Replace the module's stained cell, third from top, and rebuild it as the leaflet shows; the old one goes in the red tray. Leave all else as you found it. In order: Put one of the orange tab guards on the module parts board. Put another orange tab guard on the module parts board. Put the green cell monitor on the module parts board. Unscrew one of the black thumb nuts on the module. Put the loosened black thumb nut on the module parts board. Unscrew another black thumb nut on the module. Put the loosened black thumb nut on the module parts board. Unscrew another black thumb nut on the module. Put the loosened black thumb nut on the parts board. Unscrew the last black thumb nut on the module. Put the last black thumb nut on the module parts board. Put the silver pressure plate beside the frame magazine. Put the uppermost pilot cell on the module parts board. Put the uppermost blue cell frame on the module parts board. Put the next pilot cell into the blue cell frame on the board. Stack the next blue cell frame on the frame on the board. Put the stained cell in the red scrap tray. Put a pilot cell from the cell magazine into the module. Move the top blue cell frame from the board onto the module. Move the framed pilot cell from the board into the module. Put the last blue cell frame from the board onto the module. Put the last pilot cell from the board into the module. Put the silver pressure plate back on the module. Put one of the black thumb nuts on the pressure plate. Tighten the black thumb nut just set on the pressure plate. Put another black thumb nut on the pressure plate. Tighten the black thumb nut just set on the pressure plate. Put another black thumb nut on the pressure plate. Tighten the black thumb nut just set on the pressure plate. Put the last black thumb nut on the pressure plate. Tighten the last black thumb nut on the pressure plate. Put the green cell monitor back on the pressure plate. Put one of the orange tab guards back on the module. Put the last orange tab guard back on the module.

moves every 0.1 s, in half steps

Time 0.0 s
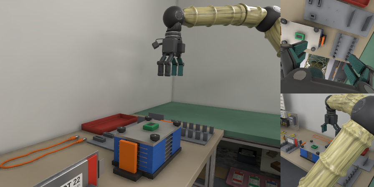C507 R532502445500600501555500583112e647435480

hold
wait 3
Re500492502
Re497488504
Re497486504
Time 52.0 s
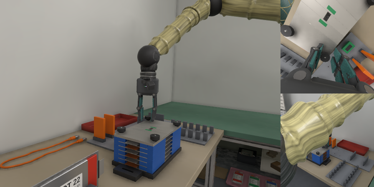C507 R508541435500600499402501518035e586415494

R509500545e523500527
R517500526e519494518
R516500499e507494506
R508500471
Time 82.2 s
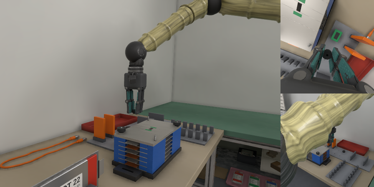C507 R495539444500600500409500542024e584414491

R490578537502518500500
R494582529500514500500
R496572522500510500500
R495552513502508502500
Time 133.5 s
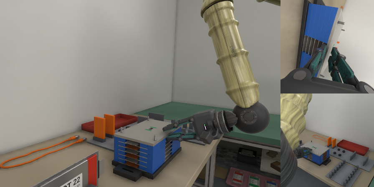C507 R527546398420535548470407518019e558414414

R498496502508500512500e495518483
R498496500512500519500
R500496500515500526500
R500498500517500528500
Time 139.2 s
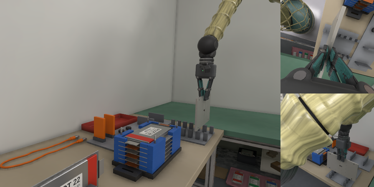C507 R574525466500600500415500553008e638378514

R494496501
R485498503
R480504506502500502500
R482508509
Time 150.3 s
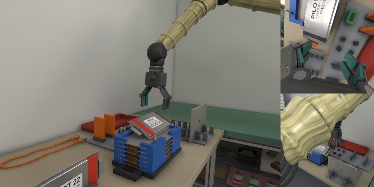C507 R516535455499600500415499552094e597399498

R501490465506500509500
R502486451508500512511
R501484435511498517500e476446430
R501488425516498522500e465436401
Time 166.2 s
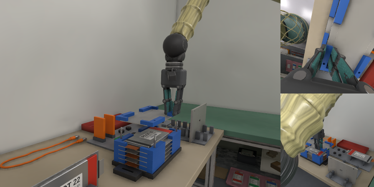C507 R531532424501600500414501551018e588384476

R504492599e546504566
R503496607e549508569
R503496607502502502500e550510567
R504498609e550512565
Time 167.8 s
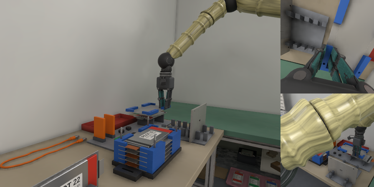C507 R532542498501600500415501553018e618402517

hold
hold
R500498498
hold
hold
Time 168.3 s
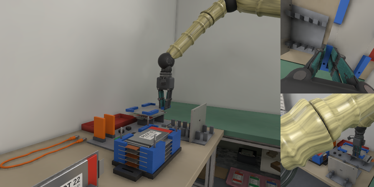C507 R533542498501600500415501553018e618402517

R500496498499500504500
R500496498
hold
R500498500
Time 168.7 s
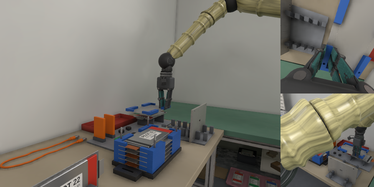C507 R533542498500600500415500553018e618402518

R502500509
R506502520
R510506539
R512512553
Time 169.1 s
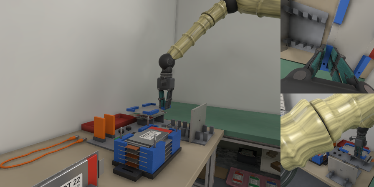C507 R534543503500600500415500553018e620403519

R512518553e518524520
R509522545e513524517
R507524528e502518509
R502522511502500502500e493516503
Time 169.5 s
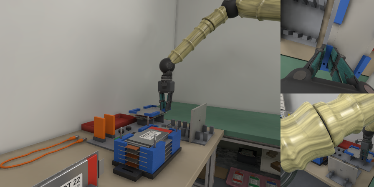C507 R536548513500600499415500553018e623408523

R502518498e492514500
R500512498e494510501
R500506498e498506502
R500504498500500500500e496504499
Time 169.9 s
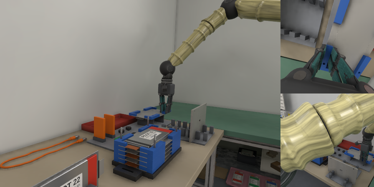C507 R536551513499600500415499553018e622410523

Re496504499
hold
hold
R502502498
R502502498500500498522
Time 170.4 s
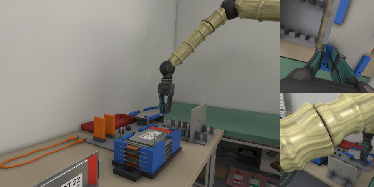C507 R536551513499600500415499553018e622410523

hold
hold
hold
R500496498
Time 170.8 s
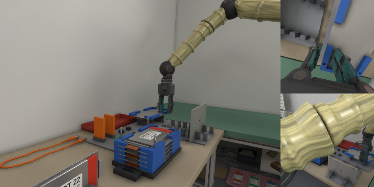C507 R536552513500600500415500553040e621410523

R498488500
R498480498
R498472489
R495466476e507480495
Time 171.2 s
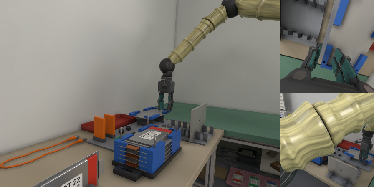C507 R536548512500600500415500553040e622408522

R488464451e493476486
R483468425500500500540e475470472
R476472407500500500540e461468461
R474476399500500500540e455472458
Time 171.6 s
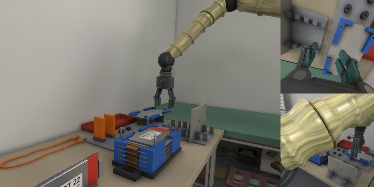C507 R532541497500600500415500553066e618401517

R475478395500498500540e452474454
R475480393500498500526e449476449
R473482392e448480446
R471482392e450482447
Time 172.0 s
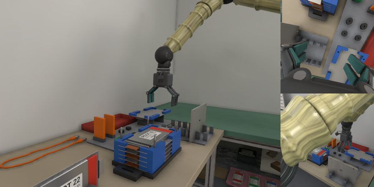C507 R525536471500600501415499553112e607395505

R473484392
R475484393
R473486392498498500500e453490441
R473490392e451496441
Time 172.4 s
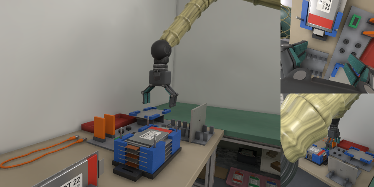C507 R520533447500600500414500552112e595392492

R473496394e452498437
R473502394e450500433
R474510397500498500500e449510432
R476516399e450514433
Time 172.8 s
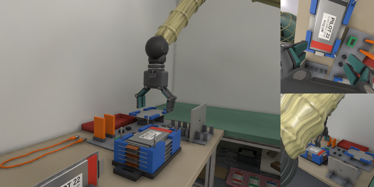C507 R514535424501600501414500551112e584392477

R479524412e455518440
R482524429e463520450
R488524451e473518464
R492522468e481514474
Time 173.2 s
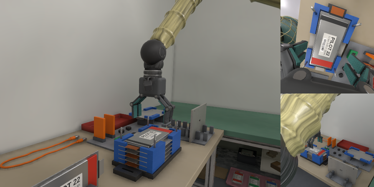C507 R511540410501600500414500551112e576396465

R496518481e487512485
R500518492e491512494
R500510498e496506499
Re500502500
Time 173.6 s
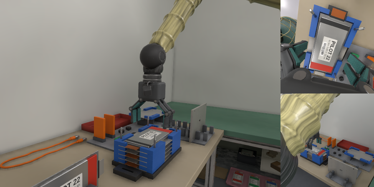C507 R510543409501600500414500551112e573399463

hold
hold
hold
hold
R500506500
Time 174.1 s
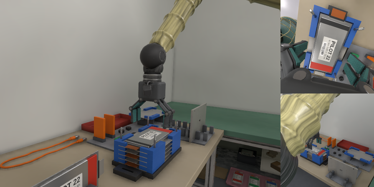C507 R510543409500600500414500551112e574399463

R500516498
R500528498
R500536498
R502538500
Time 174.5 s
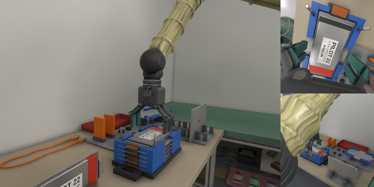C507 R510549408500600500414500551112e571402461

R502532500
R500522498
R500514498
R500506500e499506504
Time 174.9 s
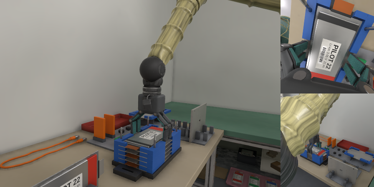C507 R510554408501600500414500551112e569405460

Re501504506
hold
R500500500500500502482
hold
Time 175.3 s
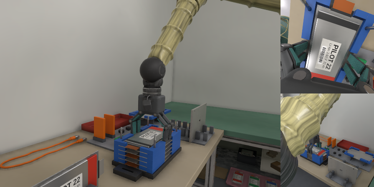C507 R510554408500600500414500551108e570406461

R500498498
hold
hold
R500500500500500500492
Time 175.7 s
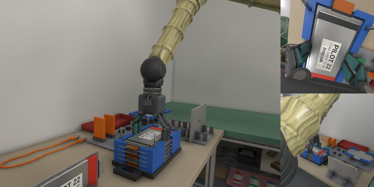C507 R510554408499600500414500551100e570405460

hold
hold
R500490500
R500476500
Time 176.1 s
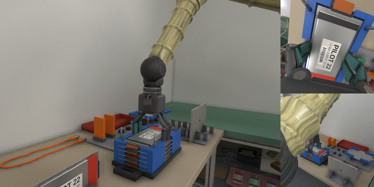C507 R510553408499600500414500551100e570405460

R500452502
R501434504
R502430511e527464526
R504442521e528472532
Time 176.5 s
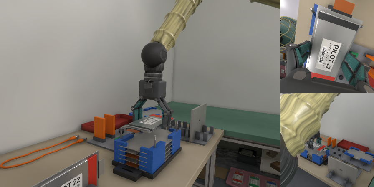C507 R511542410499600500414499551100e575397464

R505460544
R508472563
R509484584
R513492599e539504569
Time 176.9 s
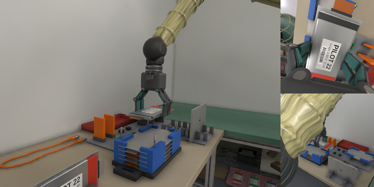C507 R512536426499600500414500551100e582393474

R513498605
R515498607500502498500
R513498605e544506564
R513496605e546510565
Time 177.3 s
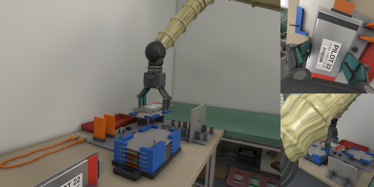C507 R515536449500600500414500552100e591395489

R513500605e545512560
R513502607e544514556
R511506604500502500500e542518554
R512508602e543520552
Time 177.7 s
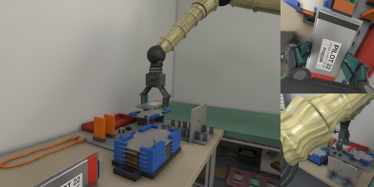C507 R518537473500600499415501552100e601399502

R514512603e537524546
R514516599e536524542
R512518592e531528539
R510520580502502500500e526530534
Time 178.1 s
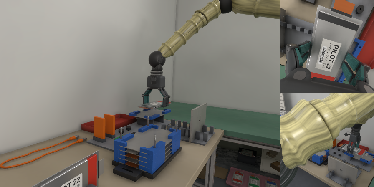C507 R520541495500600499415501553100e609405513

R507516565e520522524
R506510550
R503504533
R504502519
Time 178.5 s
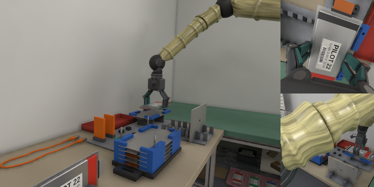C507 R521544505500600500415500553100e613409517

hold
hold
R500496498
hold
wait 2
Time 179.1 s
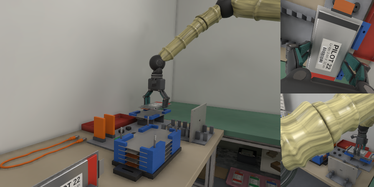C507 R521545506500600500415500553100e613410517

hold
R501496496
hold
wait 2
R491498502
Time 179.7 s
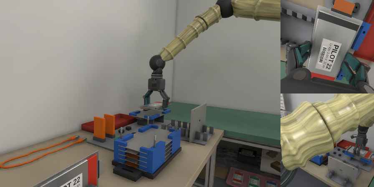C507 R521545505500600500415500553100e613409517

R484500507498500500500
R476504509496500499500
R473508513494500499500
R482514509493500496500
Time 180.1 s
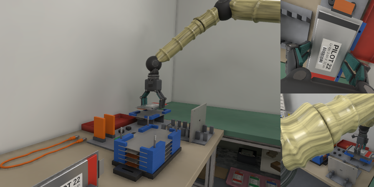C507 R517546507501600497415503553100e610414517

R491516502491500496500
R498520500493500496500
R500518498
R500514498
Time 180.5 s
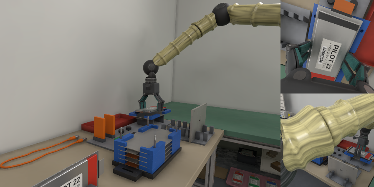C507 R516551508504600492415508553100e608420518

R500506498
R504502503
R507500506
R504500503505500497500
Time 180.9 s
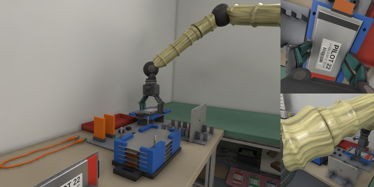C507 R516553509504600492415508553100e608421518

R498502500507500495500
R492500498
R492498498504500499500
R496500499505500505500
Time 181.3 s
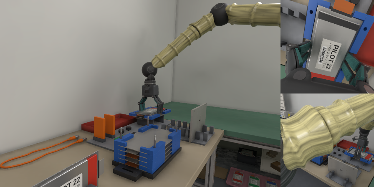C507 R515554509506600496416508553100e605421515

R500504498506500509500e507494504
R505504497504500509500
R505502495503500505500
R503500496
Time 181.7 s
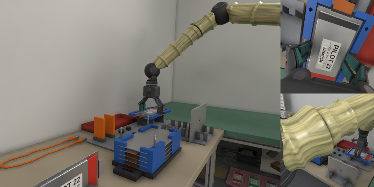C507 R515555509500600500415500553100e606419516

R500500498500500500500
hold
hold
R500496500500500500500
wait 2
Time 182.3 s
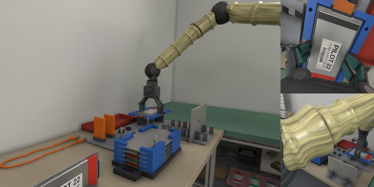C507 R515555509499600500415499553100e606419516

hold
R500500498500500500512
hold
hold
R500498498
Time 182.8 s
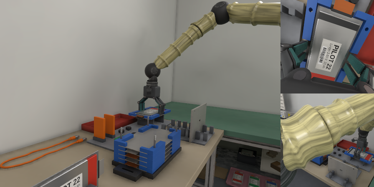C507 R515555509499600500415499553112e606419516

R500494498
R500486498
R502474498
R503460495
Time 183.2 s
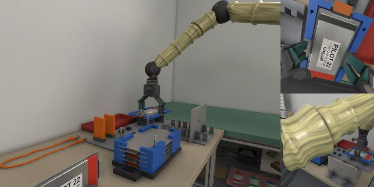C507 R515552509499600500415499553112e607417516

R502452488
R502460480
R504470468500500498460
R509476447500500498460e500476490
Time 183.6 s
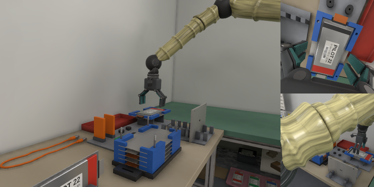C507 R516544504500600500415500553109e609410515

R509476424500500500460
R515478407498498500460
R515478399498498500469
R515480395e477462463
